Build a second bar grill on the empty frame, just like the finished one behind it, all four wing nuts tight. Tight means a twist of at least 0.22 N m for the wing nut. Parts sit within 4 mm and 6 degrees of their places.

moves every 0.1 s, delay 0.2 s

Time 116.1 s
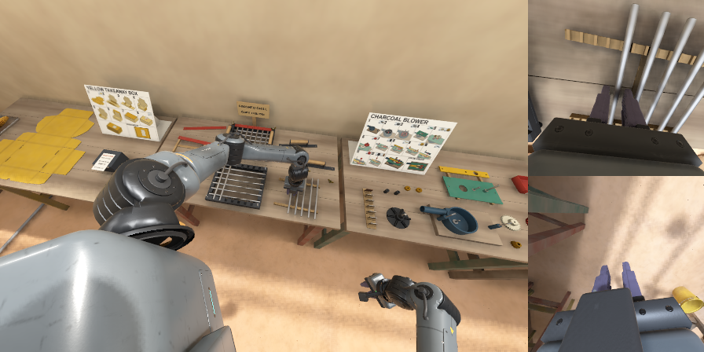C560 R600712241500600500538500408024e562612185 L533719349500600500598500478022e466619344 E568560

hold
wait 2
L500495500
L500489500
L500481501
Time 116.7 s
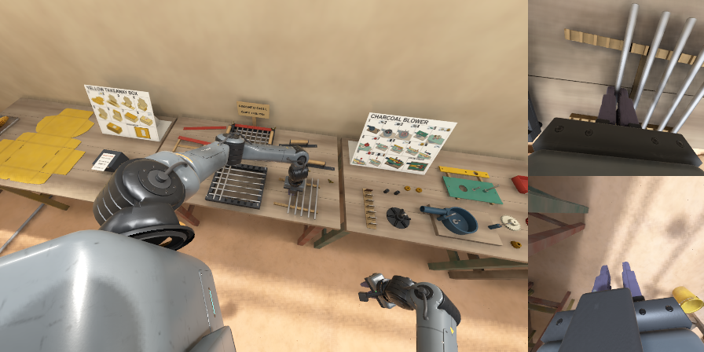C560 R600712241500600500538500408024e562612185 L533719349500600500598500478009e466619344 E568560

L499475502
L494473502
L487476502
L474485504500499500500
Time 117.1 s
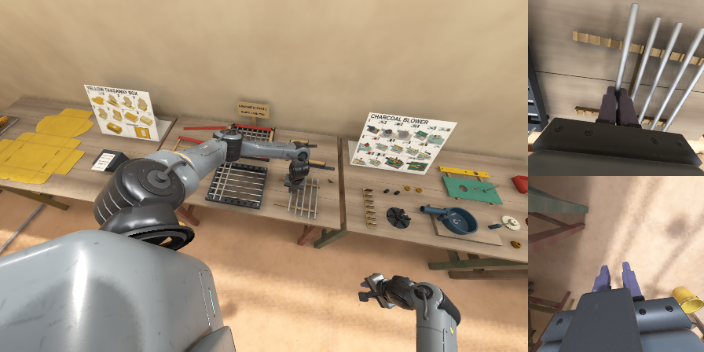C560 R600712241500600500538500408024e562612185 L532712349500600501598500478009e464617346 E568560

L462494506
L454499508499499500500
L452499509
L452500509500499500500
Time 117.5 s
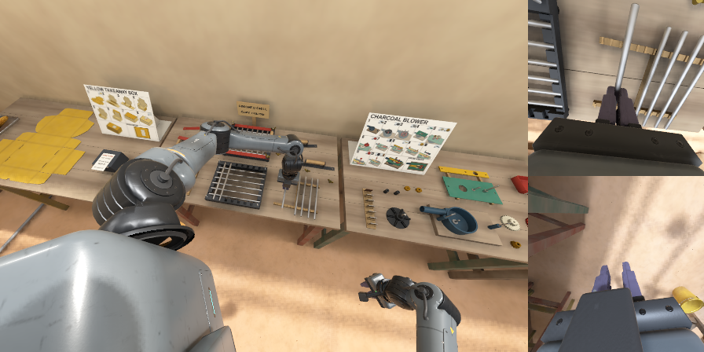C560 R600712241500600500538500408024e562612185 L521705351500600501598500479009e452612351 E568560

L451502510500499500500
L450502510
L450501510499499499500
L452500509
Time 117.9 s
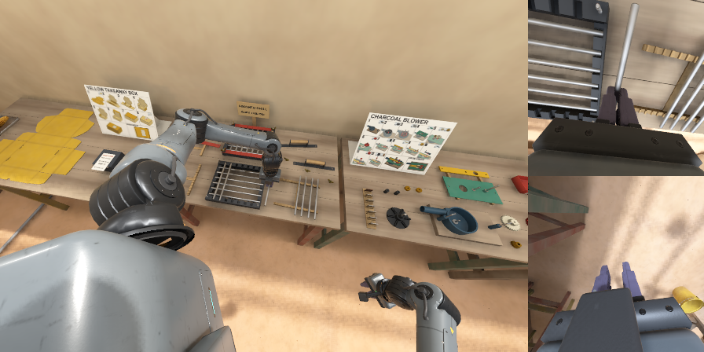C560 R600712241500600500538500408024e562612185 L503705354500600501598500480009e434603355 E568560

L453499509500499500500
L452499509
L451500510500499500500
L452500510
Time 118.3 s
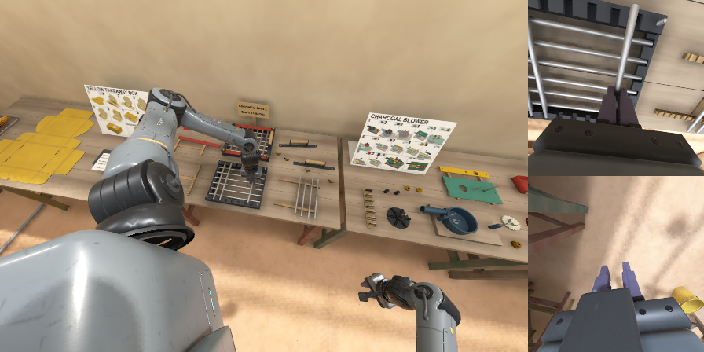C560 R600712241500600500538500408024e563612185 L479705359500600500598500482009e422588358 E568560

L456501509500499500500
L466504507
L476507504
L486511502
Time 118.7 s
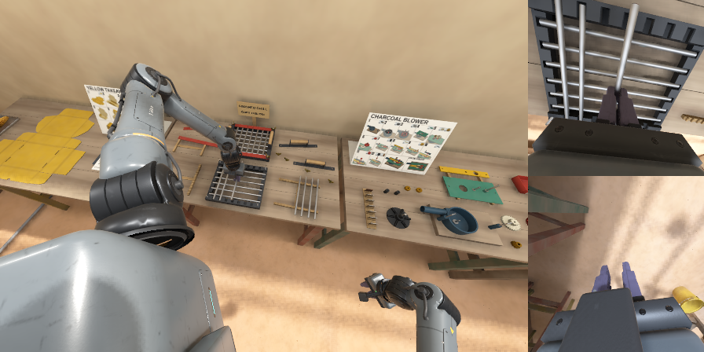C560 R600712241500600500538500408024e563612185 L458706363501600500599500483009e417573358 E568560

L493514500
L498514500
L500511500
L500505500
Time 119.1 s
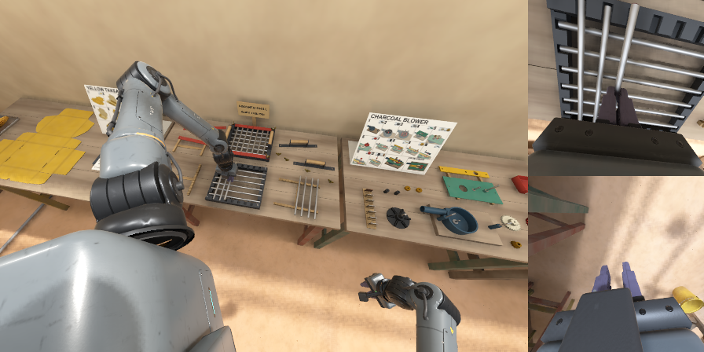C560 R600712241500600500538500408024e562612185 L451710364501600500599499483009e417574358 E568560

hold
hold
L501500500
L502502501
L502503501
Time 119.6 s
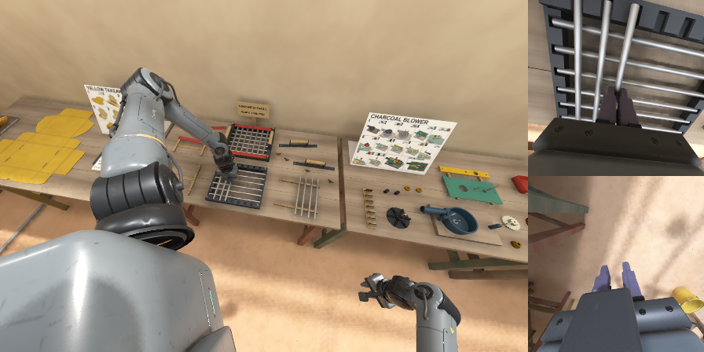C560 R600712241500600500538500408024e562612185 L450714364500600500599500483009e417577358 E568560

L502503501
L501502500
L501502500
L500502500
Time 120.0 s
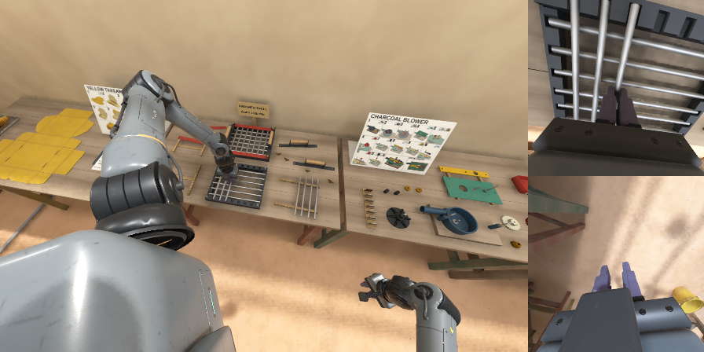C560 R600712241500600500538500408024e562612185 L451715364500600500599500483009e417578358 E568560

L500502500
L500502500
hold
L501501501
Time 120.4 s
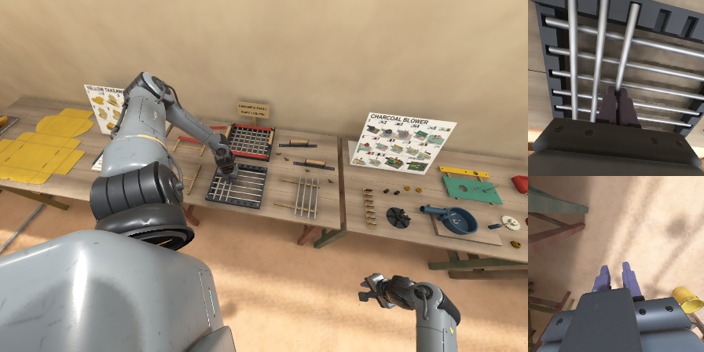C560 R600712241500600500538500408024e562612185 L451716364500600500599500483009e417579358 E568560

hold
hold
L500501500
hold
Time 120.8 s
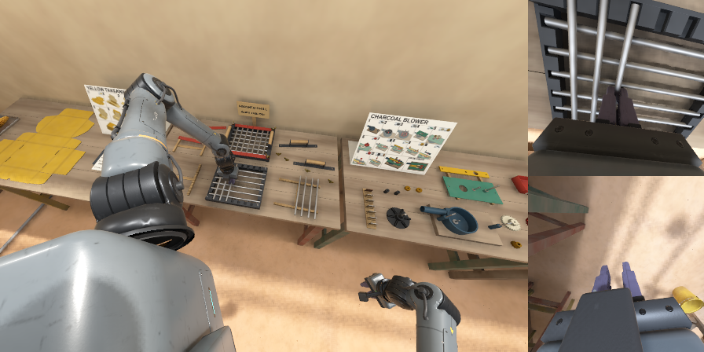C560 R600712241500600500538500408024e562612185 L451716364500600500599500483009e417580357 E568560

L500500500
hold
hold
hold
L500500500500500500515
L500500500500500500508
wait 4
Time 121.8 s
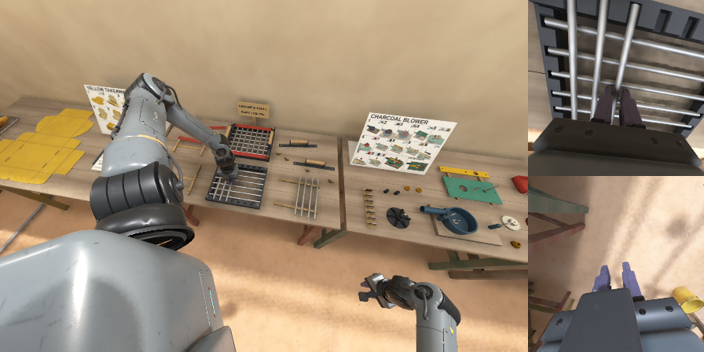C560 R600712241500600500538500408024e562612185 L451716364500600500599500483017e417580357 E568560

L500499500
L501495499
L501489499
L501482499
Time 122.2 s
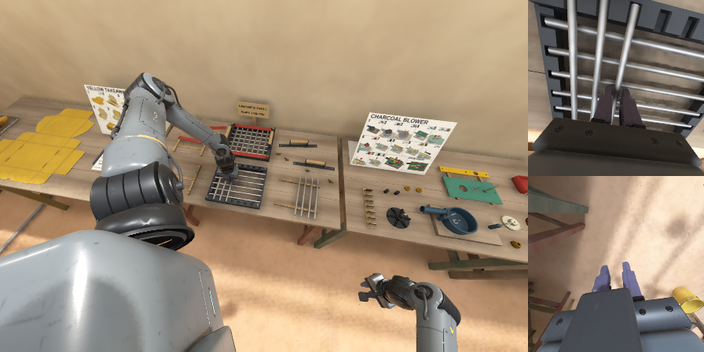C560 R600712241500600500538500408024e562612185 L451716364500600500599500483017e417580357 E568560

L506480498
L518484497
L531491495500500500504
L540498492500501500500
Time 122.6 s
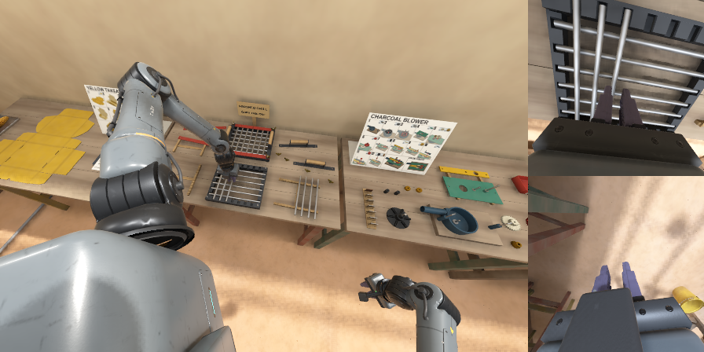C560 R600712241500600500538500408024e563612185 L453708363500600500599500483017e417573358 E568560

L544500491
L545501491
L546501491500501501500
L546500491
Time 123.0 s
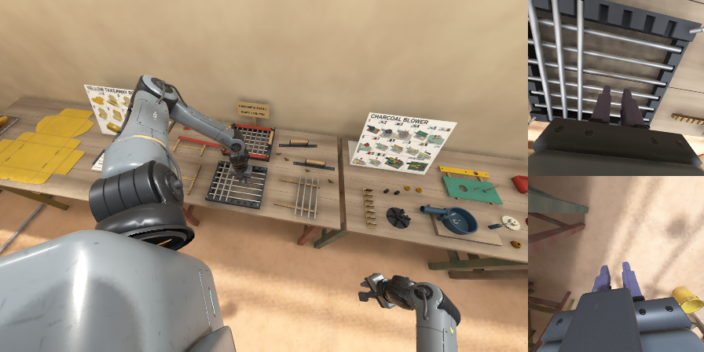C560 R600712241501600500538500408024e562612185 L471707360501600500598499483021e419581358 E568560

L546500491500501500500
L546500491
L546500491500501500500
L547500492
